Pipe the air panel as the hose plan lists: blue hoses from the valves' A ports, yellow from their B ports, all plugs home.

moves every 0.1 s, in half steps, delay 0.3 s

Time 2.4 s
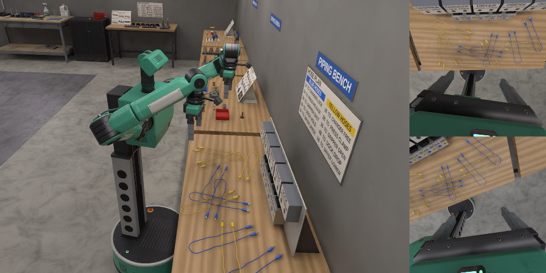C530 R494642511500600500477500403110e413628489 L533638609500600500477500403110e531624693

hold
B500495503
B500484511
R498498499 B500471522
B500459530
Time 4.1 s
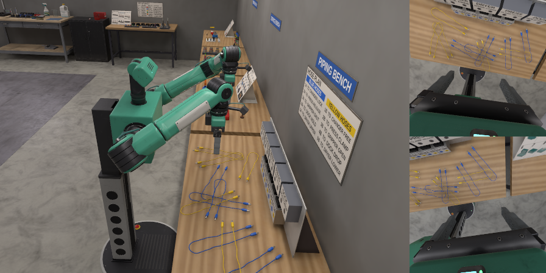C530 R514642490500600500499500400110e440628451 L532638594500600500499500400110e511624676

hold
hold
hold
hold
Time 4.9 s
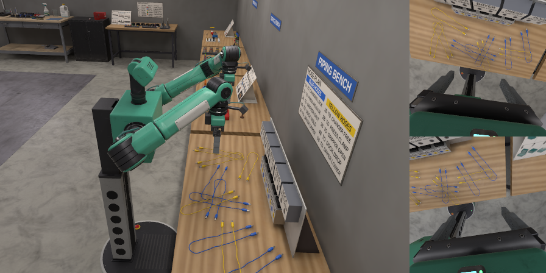C530 R514642490500600500499500400110e440628451 L532638594500600500499500400110e511624675

L494504498494500504500
L492508496490502508500
L490512494488502510500
L488514490486502512500
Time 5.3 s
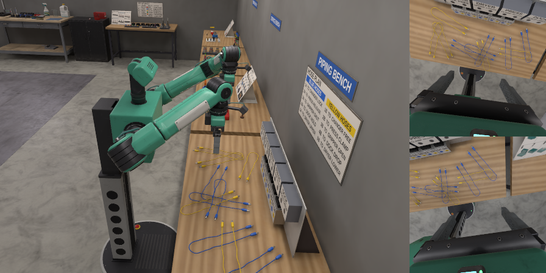C530 R514642489500600500499500400110e440628451 L531639593498600499499499400110e511625675

L486516486482500516500
L482516484480500520500
L480516484478500522500
L478512484474500524500
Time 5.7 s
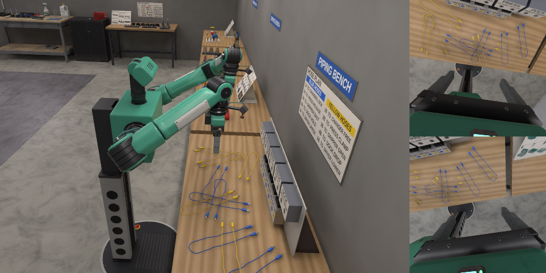C530 R514642490500600500499500400110e440628451 L529642590489599488498488401110e514630677

L476510484472498528500
L474508484471498531500
L472504486469498535500
L472496490467496539500
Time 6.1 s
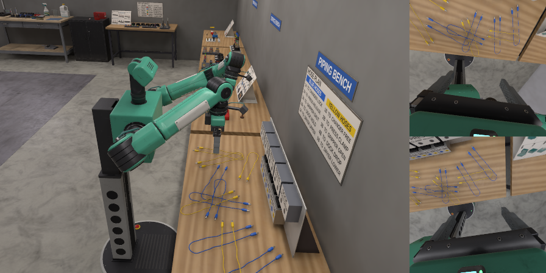C530 R514642490500600500499500400110e440628451 L525645586472591471503470405110e518640680

L474490492467494543500
L478484498467492545500
L482476504467492549500
L486470512465492553500
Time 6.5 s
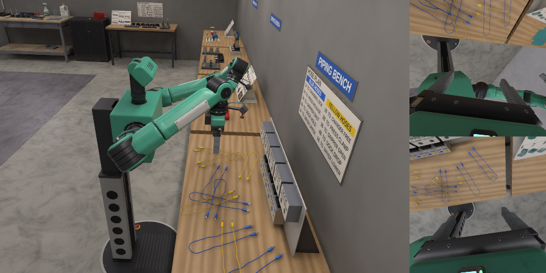C530 R514642490500600500499500400110e440628451 L521645583453575452514453413110e521655685

L494464522465490557500
L505462532467488559500
L513458542467488563500
L523458550467490565500
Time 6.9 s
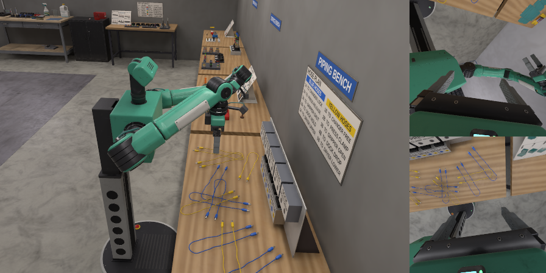C530 R514642490500600500499500400110e440628451 L518640584436540434538442428110e521674692

L535460561467490569500
L547466573469490571500
L557474583471490573500
L566484593471492575500
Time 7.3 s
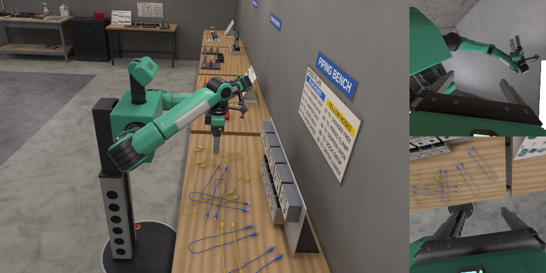C530 R514642490500600500499500400110e440628451 L522632593435492424569452446110e516694699

L572496601471494575500
L578508607473494574500
L580522613473496574500
L578538615473498576500
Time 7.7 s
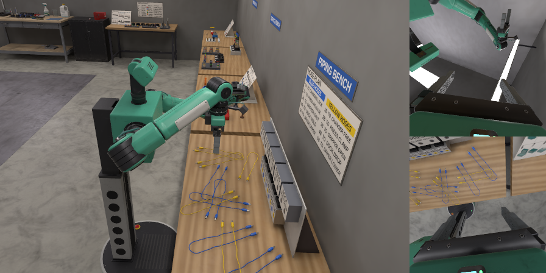C530 R514642490500600500499500400110e440629451 L535627611458446427590485459110e505715707

L576554617473500576500
L572566617475500574500
L566580613475502572500
L556592609475502572500
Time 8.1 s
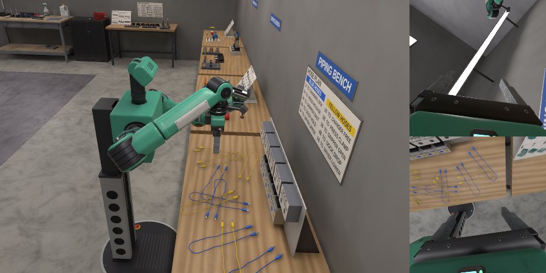C530 R514642490500600500499500400110e440629451 L552634635498420440587528460110e489732715

L546600603475504572500
L536608599475504570500e405532536
L524614592475506568500
L511618580477506568500
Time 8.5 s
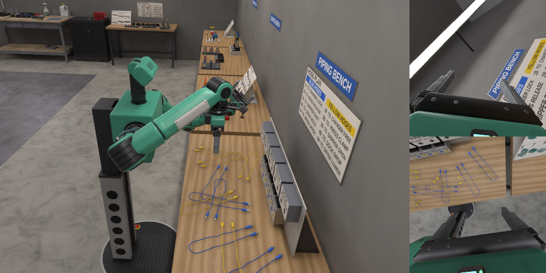C530 R514642490500600500499500400110e440628451 L565652658541421454562561451110e469743722

L503620574479504566500
L497626570483502566500
L493636570487500568500
L485644570493496570500e419484531
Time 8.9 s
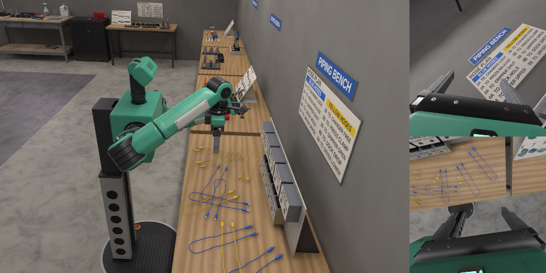C530 R514642490500600500499500400110e440628451 L570677677574444463524574437110e448746729

L473646570497496570500e424484525
L461642567499496570500e428478525
L447630567499496566500e434474523
L437610567497494562500e438476519
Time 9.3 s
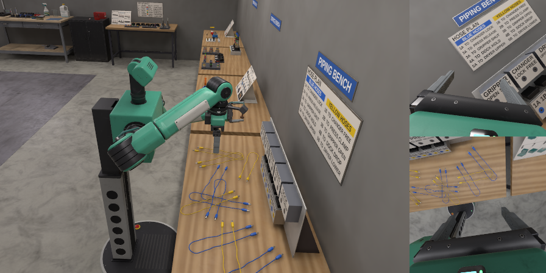C530 R514642490500600500499500400110e440628451 L568706692593485468487570430110e429743736

L429586569493492556500e444478515
L427560573491490550500e446480511
L425540573489488544500e450482507
L425526567487486540500e452482505
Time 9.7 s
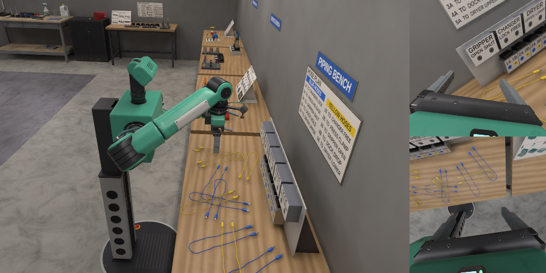C530 R514642490500600500499500400110e440628451 L556733706591528470459555427110e415737741

L425518561487488536500e456482503
L427510555489488532500e458482503
L429506547490490528500e462482503
L433502541490492526500
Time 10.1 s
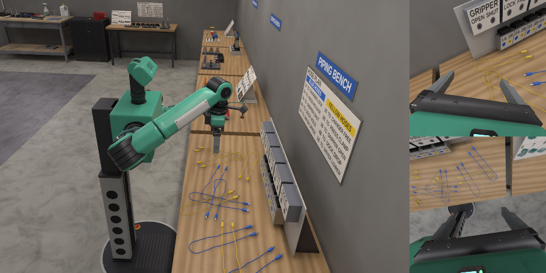C530 R514642490500600500499500400110e440628451 L538742722579555473451531418110e404733742

L437498535492492524500
L441496531492492522500
L446494525494494520500
L452492521496496518500
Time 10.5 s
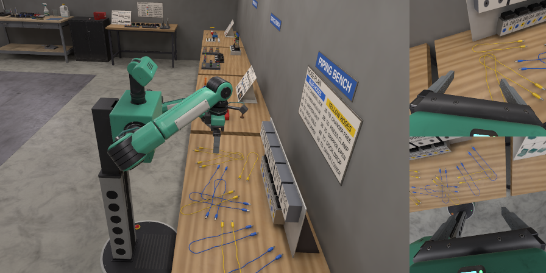C530 R514642490500600500499500400110e440628451 L524743730569567473452516414110e395729742

L458492517496496514500
L462492515496496512500
L468494511496496510500
L476494508498498508500
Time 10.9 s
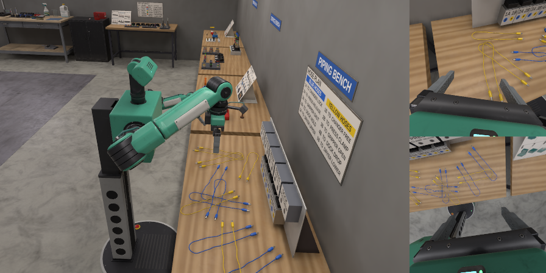C530 R514642490500600500499500400110e440628451 L513742735560575473453506412110e391726742

L484496506498500506500
L490498504e496488506
Le496492504
hold
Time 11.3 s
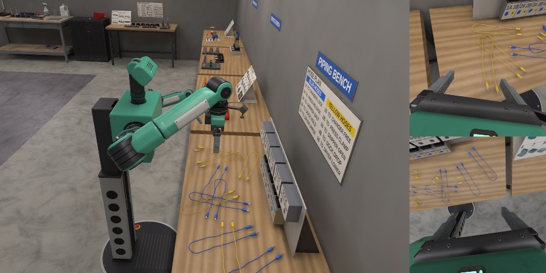C530 R514642490500600500499500400110e440628451 L507740737556578473455501411110e389725742

hold
hold
hold
L496496498
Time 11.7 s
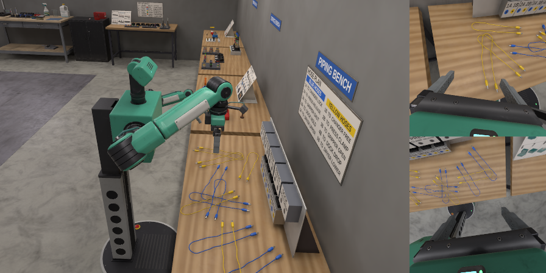C530 R514642490500600500499500400110e440628451 L507741737555579472455500411110e388724742

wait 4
R498500502
R500502504502500500500
R502504508504500500500
R502506510506502500500
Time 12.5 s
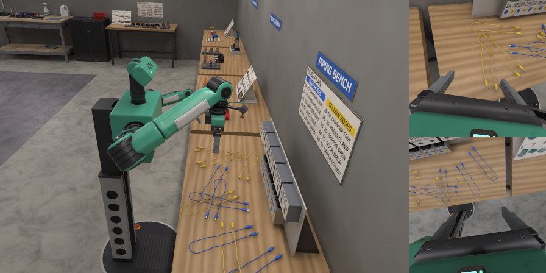C530 R514642490500600500499500400110e440628451 L507740737555579472455500411110e388724742

R504508514506502500500
R506510518508502500500e514510498
R508512524510502502500e516512496
R508516526512502502500e516514496
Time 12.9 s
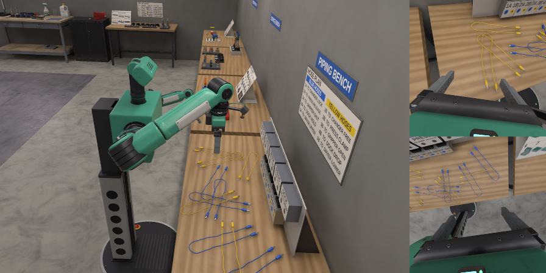C530 R515643492500600504498504400110e441629451 L507740737555579472455500411110e388724742

R508516528514502502500e514514496
R509516532516504502500e516518496 L498498500
R509516534518506502500e516514498
R509518536518506504500e518520496
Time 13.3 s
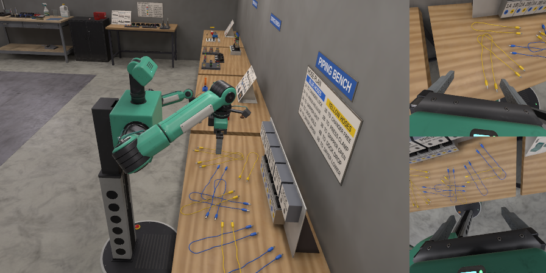C530 R517647498498599512496512401110e445632450 L507740737555579472455500411110e388724742

R511518540520506504500e520520496
R511520542522506506500e520522496
R509518546524508508500e520524496
R507516546524510510500e520526496
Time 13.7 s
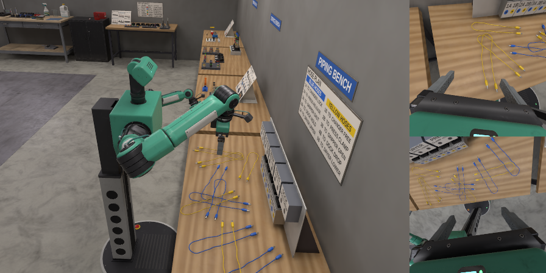C530 R520651506496597525491525403110e448635450 L507740737555579472455500411110e388723742

R505514548526512510500e520528496
R505514548528512512500e518532494
R503512548530514513500e518534494
R503510548530514515500e516534494
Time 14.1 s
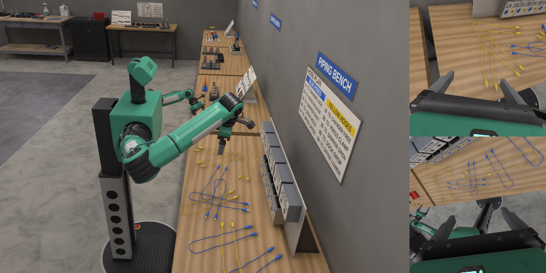C530 R522654516492590542483540410110e452641449 L507740737555579472455500411110e388724742

R503506546530516517500e516534496
R503502546532518521500e512538494
R503500544534518523500e512540494
R503496540534518525500e510542494
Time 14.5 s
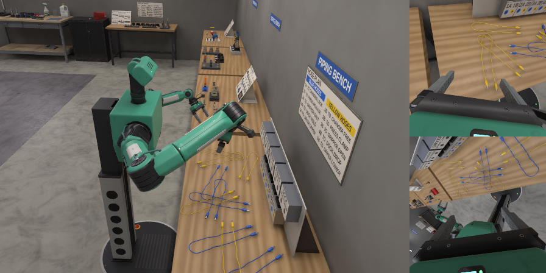C530 R523657527488576564465557425110e456648448 L507740737555579472455500411110e388724742

R503492536534520527500e508544494
R503490532535522531500e504542494
R504486528535522533500e502542494
R508484522535520535500e500542494
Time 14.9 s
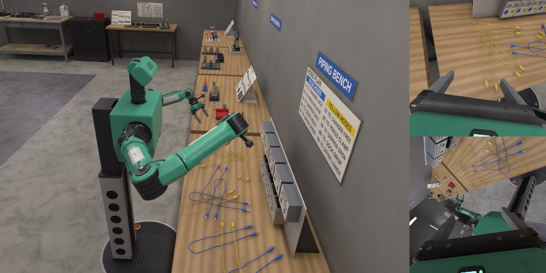C530 R524656535485558580447563444110e458657446 L507740737555579472455500411110e388724742

R510482518535520539500e498542494
R512480512535522541500e494542494
R514480504535522543500e490538494
R518480498535520545500e486538492
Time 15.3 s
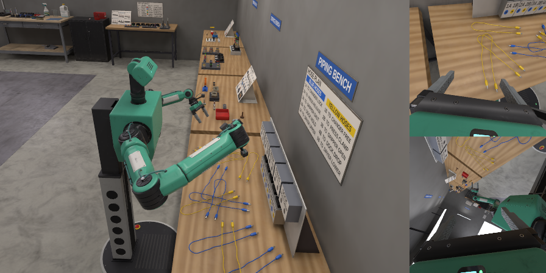C530 R527653541487529595420554472110e458665445 L507740737555579472455500411110e388724742

R520478494535520545500e488540494 Le502496502
R524476492537518547500e486538496
R526474490537516547500e490536498
R526468492539514547500e494536500
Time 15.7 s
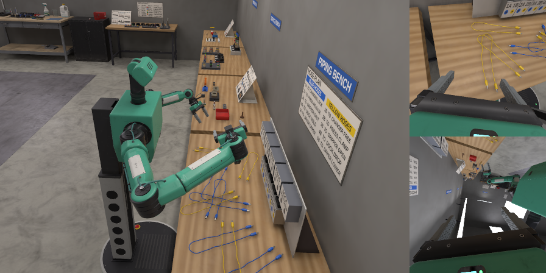C530 R531649540495505600405531494110e455674444 L507740737555579472455500411110e388723742

R528462494541512547500e498540502
R528458494545510545500e502540504
R530458491547508545500e506542506
R530458487549506547500e510550510
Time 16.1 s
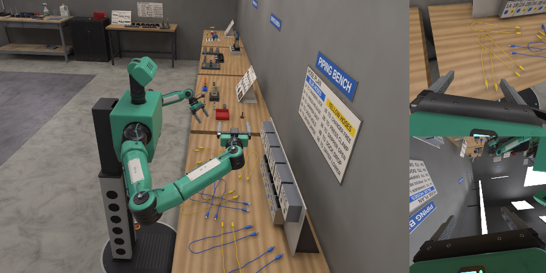C530 R537643539509478597400495508110e453681443 L507740737555579472455500411110e388723742

R532460481551504547500e512556514
R532468473551502547500e508558514
R531478463551500549500e504562516
R531492455549498551500e498564516
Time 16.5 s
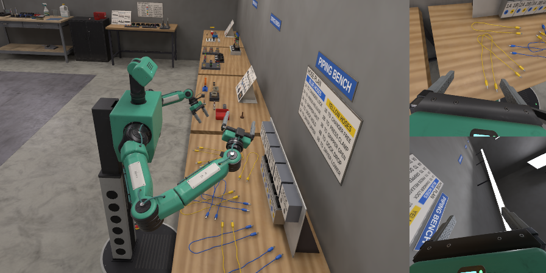C530 R544634536526452584409459504110e455691445 L507740737555579472455500411110e388723742

R531504449549498553500e490566516
R529516445549498553500
R527530444547498551500
R527546442545498553500
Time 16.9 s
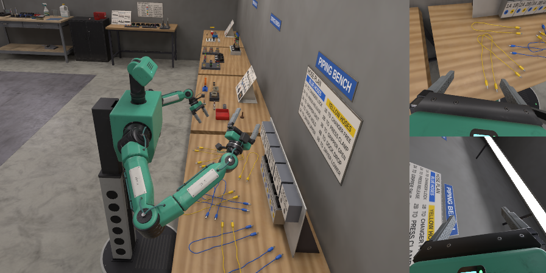C530 R552632527547439564431429483110e454704448 L507740737555579472455500411110e388723742

R525562440541498553500
R523580440539500555500
R519596442535502555500
R515614446531502557500e454558525
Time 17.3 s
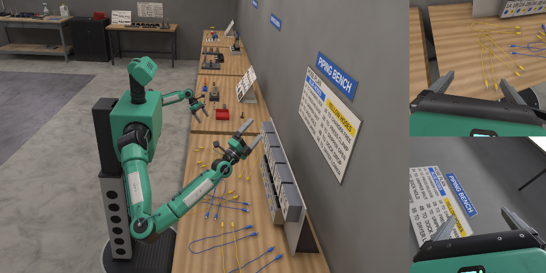C530 R559644514572447545468417454110e448717451 L507740737555579472455500411110e388723742

R507626450527502558500e450554525
R497636452525502558500e446554527
R485642456523504558500e442550529
R473644458519504556500e438542527
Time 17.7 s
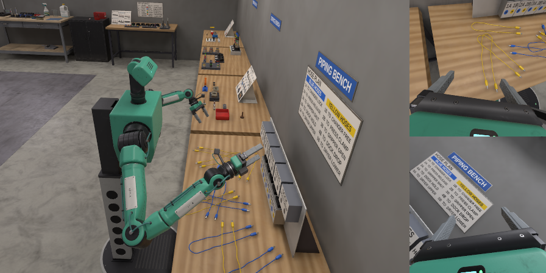C530 R561666504588470535498422438110e438729456 L507740737555579472455500411110e388723742

R463640463519502554500e438534525
R453634463519502554500e436526523
R443624463517504550500e436518519
R437610463515506546500e436508513
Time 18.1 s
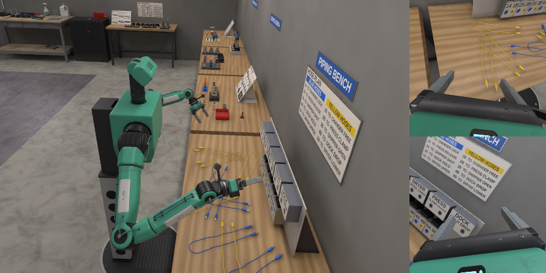C530 R557696495595503531526437427110e424738462 L507740737555579472455500411110e388723742

R431596461513506544500e440500509
R429582459511506542500e444492505
R429570457511506540500e446486501
R431556457509506536500
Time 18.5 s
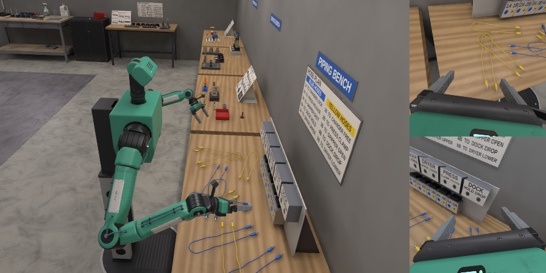C530 R544721487590532530542458420110e410741465 L507740737555579472455500411110e388723742

R433544459507506532500
R435534459507506530500
R439526461504508528500
R443520465504508524500
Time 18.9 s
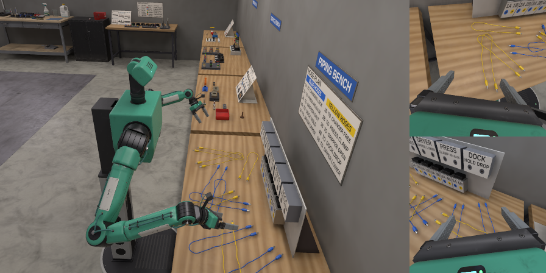C530 R529734478580553529547476415110e398737465 L507740737555579472455500411110e388723742

R447514469504506522500e468470489
R449510471502504520500e472468486
R454506473502504520500e476472488
R458504477502506518500e480476492
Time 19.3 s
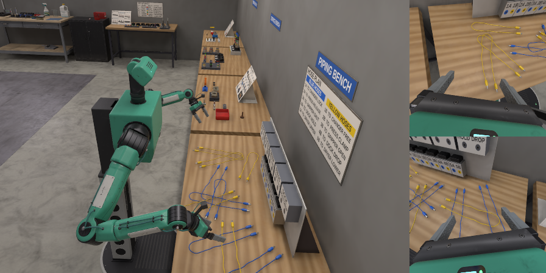C530 R516739469569567528546489412110e391732464 L507740737555579472455500411110e388723742

R464504481502504514500e482476494
R468502485502504512500
R472500486500504512500
R476500488500502510500
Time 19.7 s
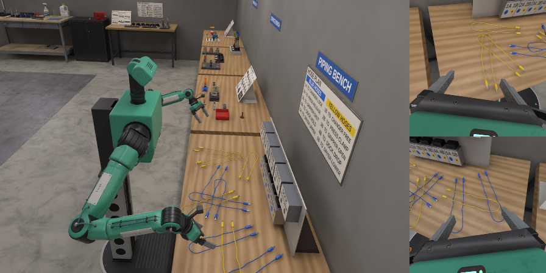C530 R508740465562574527544495411110e386727462 L507740737555579472455500411110e388723742

R482498490500502508500e492486494
R484500494500502506500e492486494
R488500496500500504500
hold
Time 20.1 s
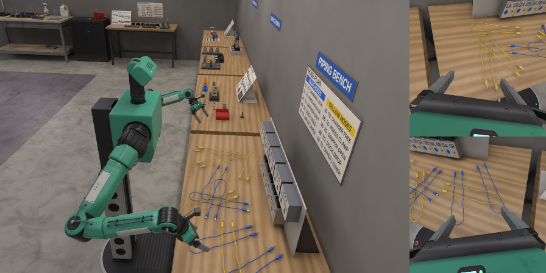C530 R503740462557578526543499410110e384724461 L507740737555579472455500411110e388723742

hold
L500500498500500500460
L506504486500504500460
R498498500 L515508470502512502460
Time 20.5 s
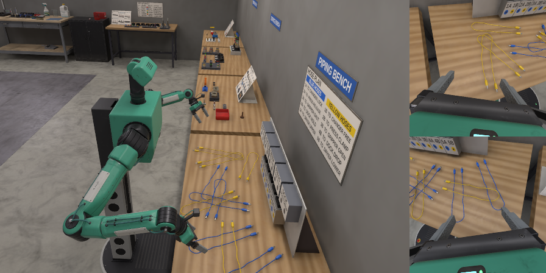C530 R502740462556579526543500410110e383723461 L507740737555579472455500411110e388723742

L527514450502520504460
L535518433502526504475
L545526415502532504500
L552530401504538504500
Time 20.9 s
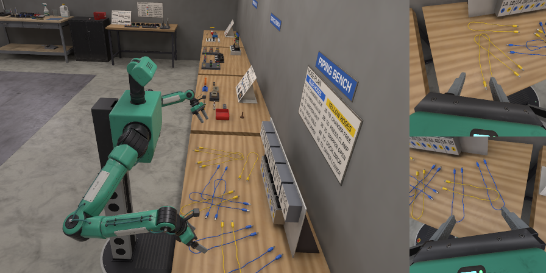C530 R502740462556579526543500410110e383723461 L510742731551580469448500415037e392722745

L554528401504540504500
L550526407504538502500
L541522419502532502500
L533518435502526502500
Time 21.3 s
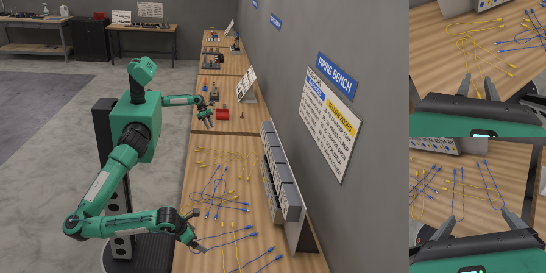C530 R502740462556579526543500410110e383723461 L521748711539582459427500431033e410713755

L527514446502524500500e570516493
L527514446502524500500e561578467
L537520427504528502500e579616443
L550524407504536502500e607610428
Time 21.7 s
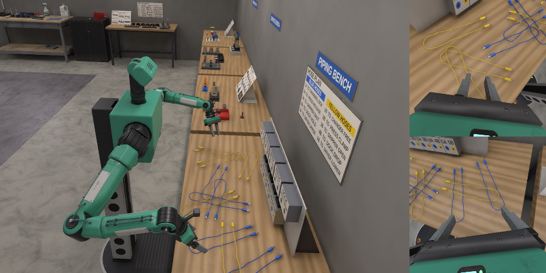C530 R502740462556579526543500410110e383723461 L529753697528584454415500448033e428706758

L558524395506542502500e623584422
L560522393506542502500
L558524393508542500500
L554524393508544498500
